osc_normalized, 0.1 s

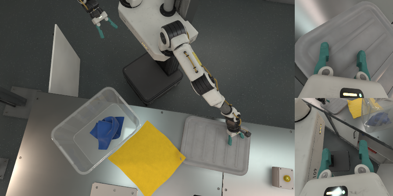R 282 -60 327, -6 83 -56, 100 9 3, 72. L 14 794 34, 11 70 -70, 99 -16 0, 72. Camera 498 538 1296, -17 -20 -97, -80 59 2

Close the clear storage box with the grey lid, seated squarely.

[0.000, 0.000, 0.000, 0.000, 0.000, 0.000, -1.00, -0.063, 0.021, -0.004, 0.014, -0.003, -0.097, -1.00]
